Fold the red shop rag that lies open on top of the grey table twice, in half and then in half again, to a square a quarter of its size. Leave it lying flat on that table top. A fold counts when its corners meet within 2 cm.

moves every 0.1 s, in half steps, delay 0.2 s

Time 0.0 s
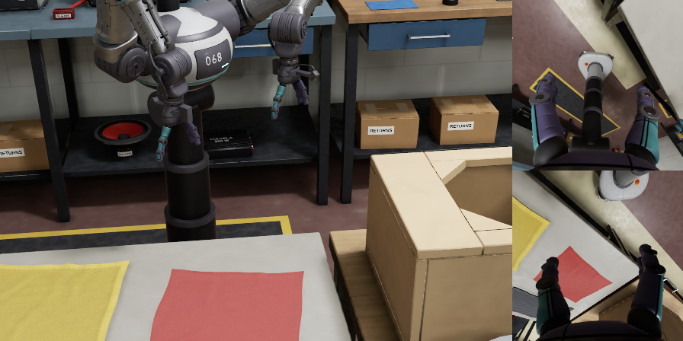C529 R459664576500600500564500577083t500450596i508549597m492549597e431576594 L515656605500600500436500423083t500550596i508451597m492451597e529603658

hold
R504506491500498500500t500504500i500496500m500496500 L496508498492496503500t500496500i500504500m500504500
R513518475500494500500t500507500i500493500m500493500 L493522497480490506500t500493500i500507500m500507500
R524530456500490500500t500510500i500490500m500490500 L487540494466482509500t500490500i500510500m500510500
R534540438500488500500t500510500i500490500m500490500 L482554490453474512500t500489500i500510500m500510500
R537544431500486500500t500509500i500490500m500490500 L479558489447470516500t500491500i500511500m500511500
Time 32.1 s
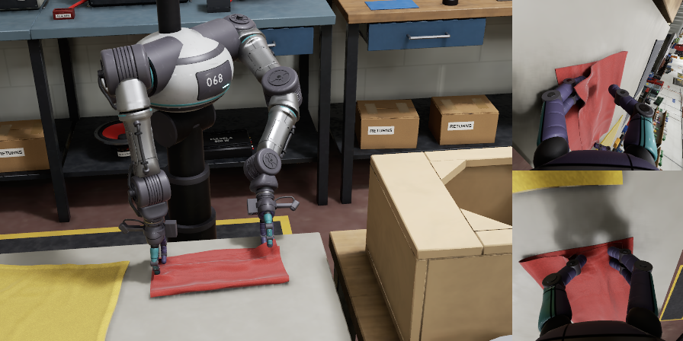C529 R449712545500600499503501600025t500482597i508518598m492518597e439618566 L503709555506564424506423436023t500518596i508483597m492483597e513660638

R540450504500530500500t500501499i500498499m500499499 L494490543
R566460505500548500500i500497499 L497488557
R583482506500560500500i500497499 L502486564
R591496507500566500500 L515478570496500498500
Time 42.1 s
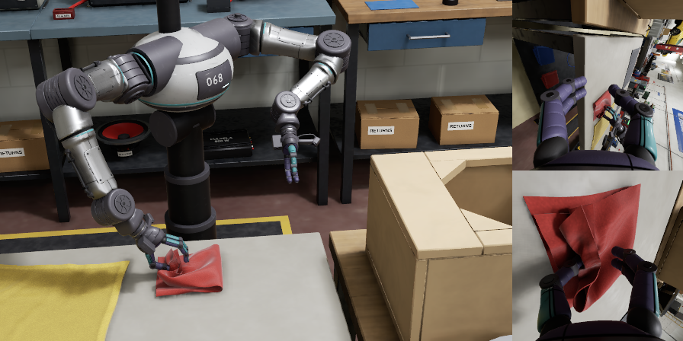C529 R459709541559580507580441511030t500479596i508520597m492520597e413628562 L517692598507555417504416446023t500518596i508483596m492483597e545652677

R507504503494500539500
R505504502494500539500
R504504502495500537500
R504504500496500533500
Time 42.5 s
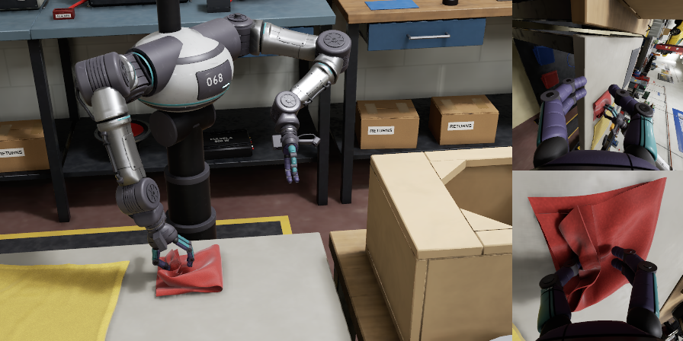C529 R460710541533594504593466513030t500479596i508520597m492520597e432621563 L517692598507555417504416446023t500518596i508483596m492483597e545652677

R504504500497500521500
hold
hold
hold
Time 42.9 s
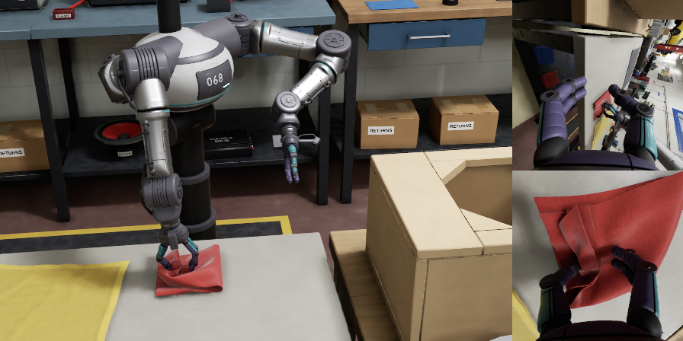C529 R460711541511599501598489514030t500479596i508520597m492520597e448620567 L518693598507555417504416446023t500518596i508483596m492483597e545652677

hold
R496496500t500503500i500497500m500497500
R493494501t500505500i500495500m500495500
R491494500t500505500i500495500m500495500
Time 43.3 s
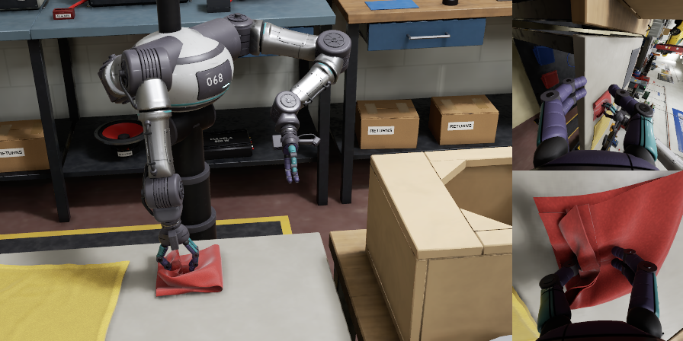C529 R460711541511599501598489514029t500480596i508520597m492520597e448620567 L518692598507555417504416446023t500518596i508483596m492483597e545652677

R492496499t500505500i500495500m500495500
R492498499t500505500i500495500m500495500
R492500499t500505500i500495500m500495500
R491500500t500505500i500495500m500495500
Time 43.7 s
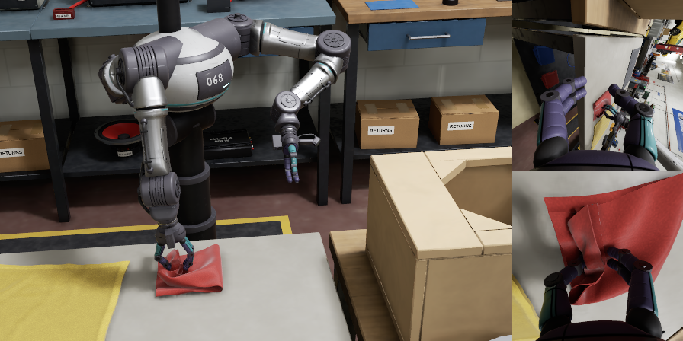C529 R458710541511599501598489514018t500485596i508515597m492514597e447619567 L518692598507555417504416446023t500518596i508483596m492483597e545652677

R494498499t500505500i500495500m500495500
R494498499t500505500i500495500m500495500
Rt500506500i500494500m500495500
R497500501t500506500i500494500m500495500
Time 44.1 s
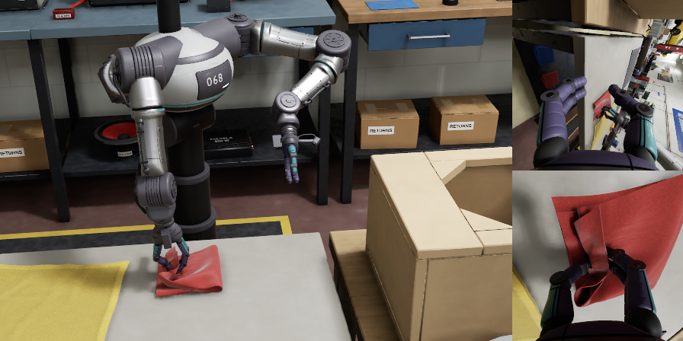C529 R457710541511599501598489514007t500491596i508510597m492509597e446619567 L517692598507555417504416446023t500518596i508483596m492483597e545652677

Rt500506500i500494500m500494500
Rt500507499i500493499m500494499
Rt500508499i500492499m500493499
Rt500510495i500491496m500492496
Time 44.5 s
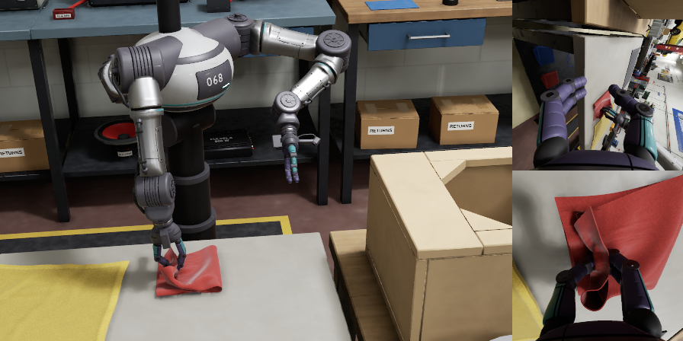C529 R456710541511599501598489514000t500495598i508505598m492505598e446619567 L517692598507555417504416446023t500518596i508483596m492483597e545652677

Rt500524484i500480489m500480489
Rt500533469i500471478m500471479
Rt500534465i500469476m500470477
hold
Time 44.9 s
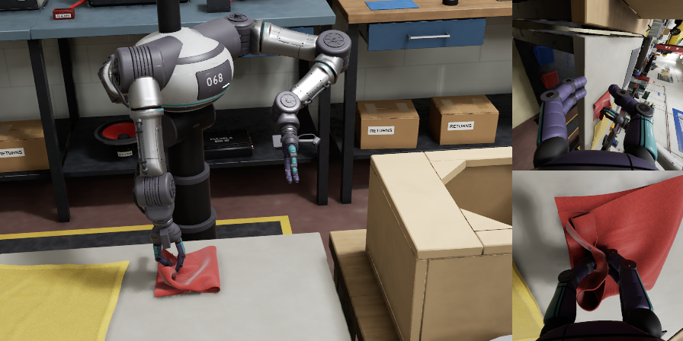C529 R456710541511599501598489514000t500496598i508504598m492503598e446619567 L517692598507555417504416446023t500518596i508483596m492483597e545652677

Rt500533466
hold
R500496500500500496500
R502490501501500487500
R504482502503500477500
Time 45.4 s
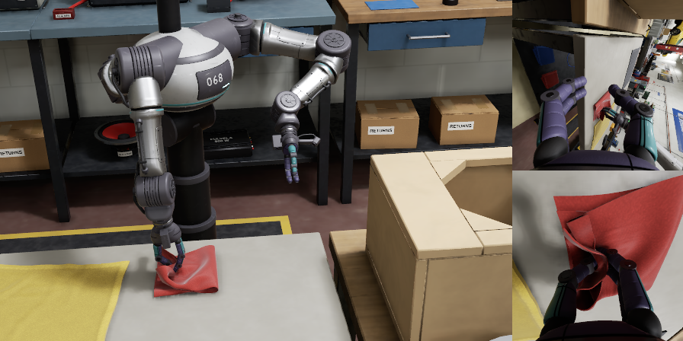C529 R457710541512599501598488514000t500497597i508504598m492502597e445619567 L518692598507555417504416446023t500518596i508483596m492483597e545652677

R507476503506500467500e436490492
R515474505505500463500e429494493
R524476506506500461500e427504492
R529478508506500461500e431510494
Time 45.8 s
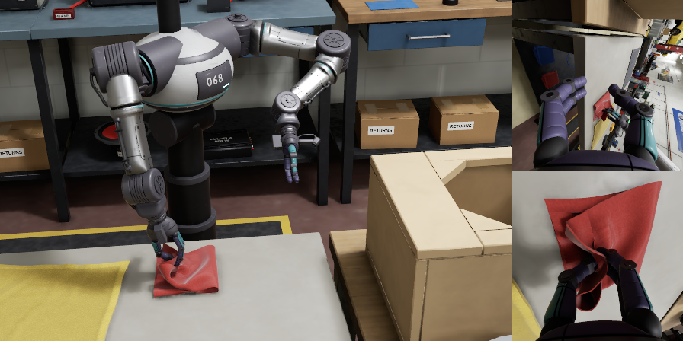C529 R458706542529596504595470513000t500497597i508504598m492501597e436617565 L517693598507555417504416446023t500518596i508483596m492483597e545652677

R533478510504500460500
R533480510505500465500
R527486508504500471500
R517492505502500481500
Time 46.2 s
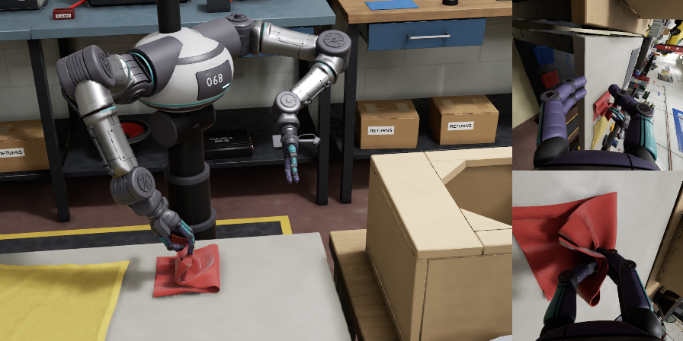C529 R465701543555583507582445511000t500497597i508504598m492501597e422619564 L517692598507555417504416446023t500518596i508483596m492483597e545652677

hold
R502498501
hold
hold
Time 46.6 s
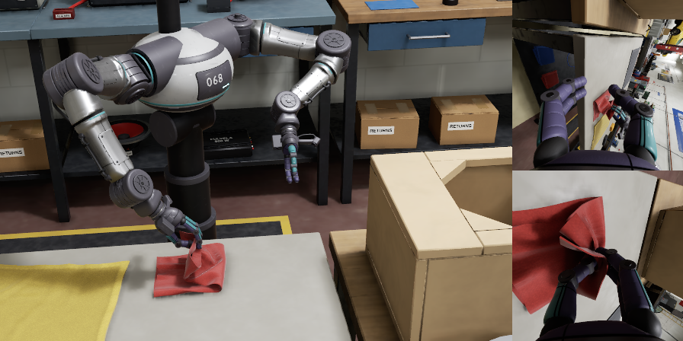C529 R468700544564576508576435511000t500497597i508503598m492501597e415623563 L517692598507555417504416446023t500518596i508483596m492483597e545652677

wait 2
R489504500501500492500
R479510497503500484500
R469516495504500476500
R462520497505500469500
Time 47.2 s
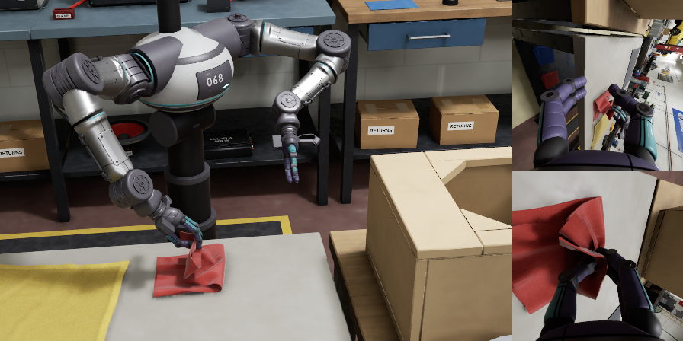C529 R468700544565575508574434510000t500497597i508503598m492501597e414624563 L518692598507555417504416446023t500518596i508483596m492483597e545652677

R464526497504498467500
R469528497504498471500
R475522498503500479500
R483516499502502486500
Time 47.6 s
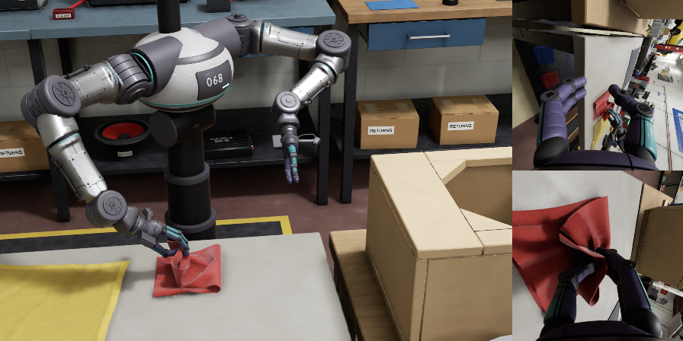C529 R461704543580560511559420509000t500497597i508503598m492501597e402636565 L517692598507555417504416446023t500518596i508483596m492483597e545652677

R492508499
hold
R500500500
hold
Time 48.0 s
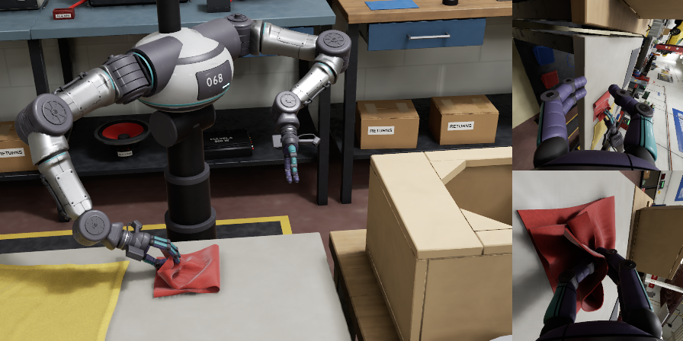C529 R457708543586550511550414507000t500497597i508503598m492501597e398644566 L517692598507555417504416446023t500518596i508483596m492483597e545652677

Rt500532467i500471477m500473479
Rt500525478i500479485m500482486
Rt500506493i500498496m500500497
Rt500488499i500512499m500514500
Rt500485500i500514500m500517501
Rt500484501i500515501m500517501
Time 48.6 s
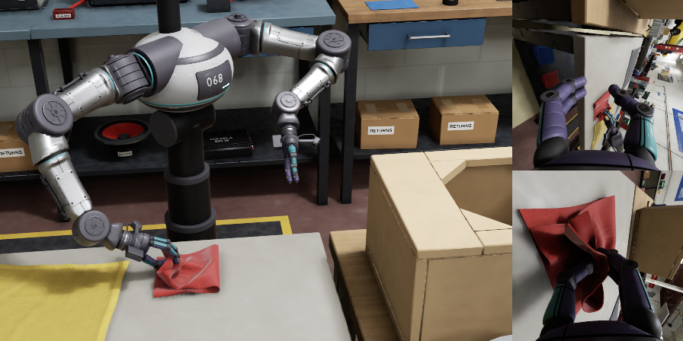C529 R457708543586550511550414507000t500495595i508505596m492504596e398644566 L517692598507555417504416446023t500518596i508483596m492483597e545652677

Rt500493500i500507500m500508500
Ri500502500m500502500
Rt500501500m500499500
Ri500499500
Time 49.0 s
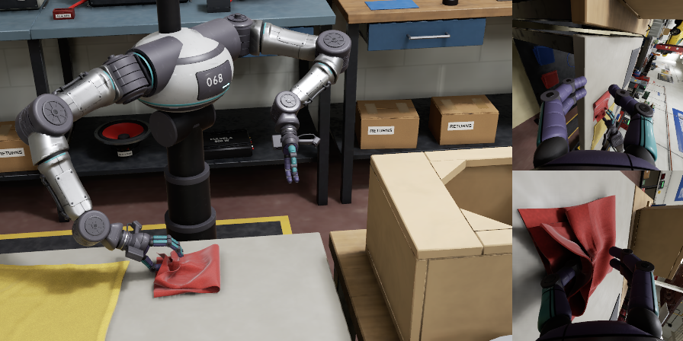C529 R457708543586550511550414507025t500481596i508518597m492518597e398644566 L517692598507555417504416446023t500518596i508483596m492483597e545652677

hold
hold
R487494499
R477490497
R470482498498498510500
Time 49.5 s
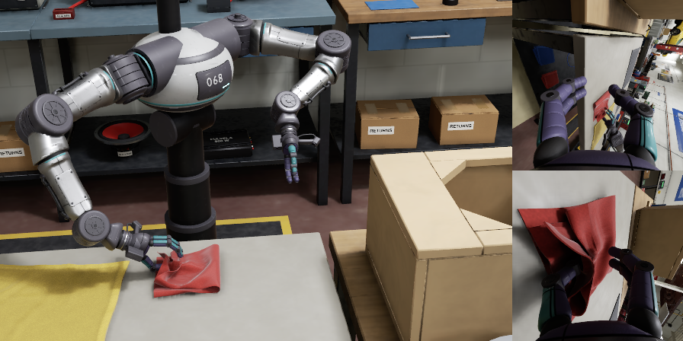C529 R457708543586550511550414507024t500482596i508517597m492517597e398644566 L517692598507555417504416446023t500518596i508483596m492483597e545652677

R464472497497498523500
R470466493493502541500
R486466496492502558500
R502472495493500567500
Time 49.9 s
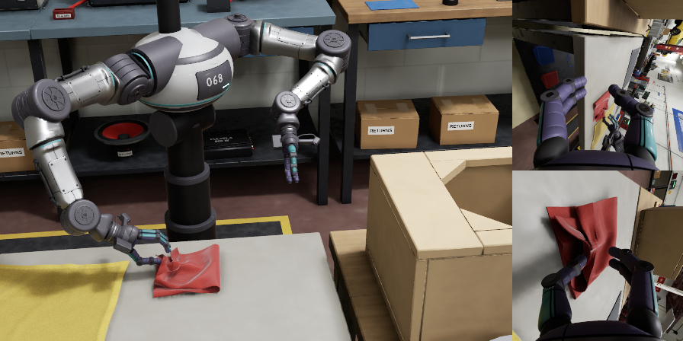C529 R450703542580560511559420509024t500482596i508517597m492517597e398636567 L517692597507555417504416446023t500518596i508483596m492483597e545652677

R512486492492500568500
R519500487489500570500
R524510484489500570500
R523512486491500561500
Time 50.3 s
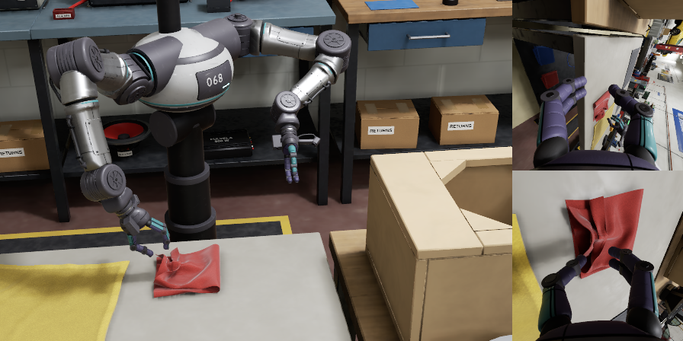C529 R450700540537593504592463513024t500482596i508517597m492517597e425613567 L517692598507555417504416446023t500518596i508483596m492483597e545652677

R522512490494500548500
R514508493495500531500
hold
hold
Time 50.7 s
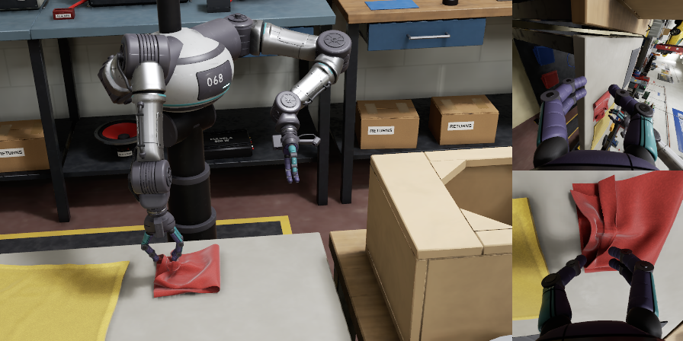C529 R454702537503600500599497513024t500482596i508517597m492517597e448614570 L518693598507555417504416446023t500518596i508483596m492483597e545652677

hold
hold
R501502512501496498500
R502504525502492496500
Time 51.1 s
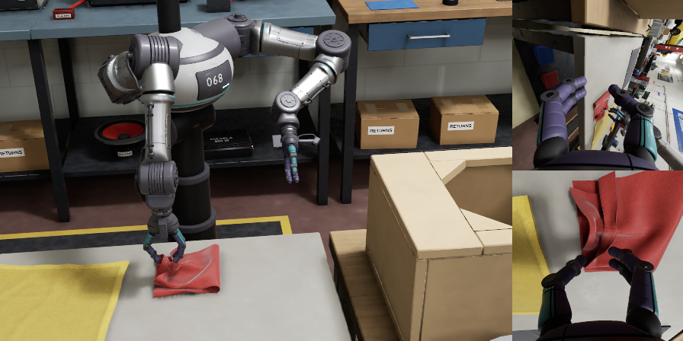C529 R454703537500600499599500513024t500482596i508517597m492517597e452616572 L517692598507555417504416446023t500518596i508483596m492483597e545652677

R505506537503488493500
R507508544502486490500
R507514544502486490500
R505518537503488493500
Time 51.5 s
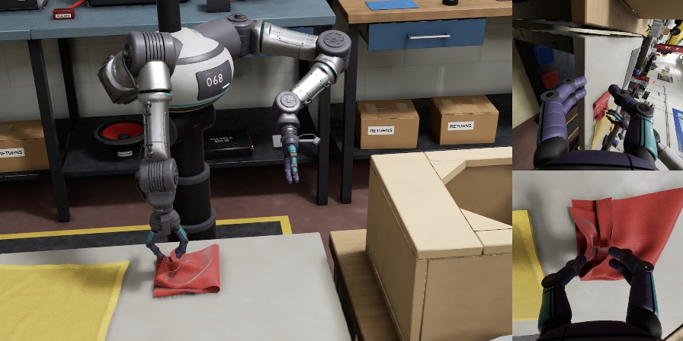C529 R455704544505600501598495521024t500482596i508517597m492517597e449613572 L517692598507555417504416446023t500518596i508483596m492483597e545652677

R503522523502492496500
R500524509
R499522502
R500516500
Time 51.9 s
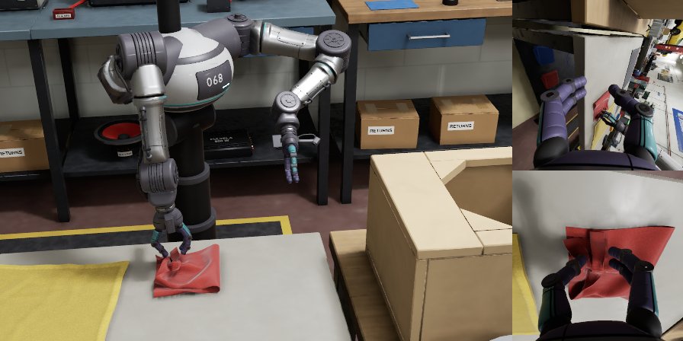C529 R456709550508600502596491527024t500482596i508517597m492517597e446615570 L517692598507555417504416446023t500518596i508483596m492483597e545652677

R499508502
hold
R500500500
hold
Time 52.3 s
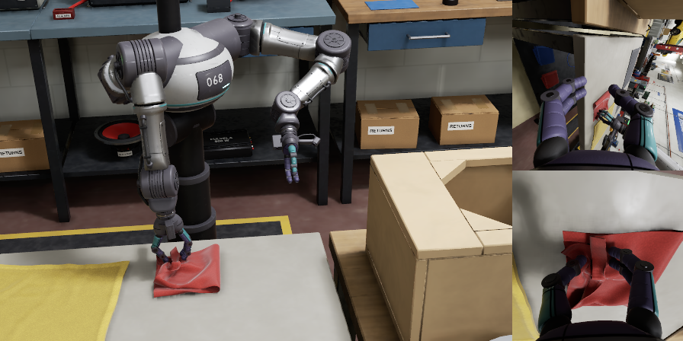C529 R456711550508600502596491527024t500482596i508517597m492517597e446616569 L517692598507555417504416446023t500518596i508483596m492483597e545652677

Rt500502500i500498500m500498500
R500500500499500506500t500505500i500495500m500495500
R498502499497500512500t500505500
R496502500496500509500t500509497i500493498m500493498
R496500500498500504500t500521489i500483493m500483493
R496498498t500527482i500478488m500478488
